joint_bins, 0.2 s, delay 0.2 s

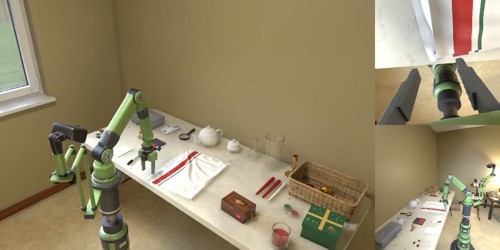R joints -52 43 128 -4 13 -6, 189 237 63, -3 -4 -100, 82 -57 0, 60. Camera 363 -1301 1153, 3 89 -45, 100 -4 0

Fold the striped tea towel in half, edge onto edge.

130 138 118 128 128 133 74
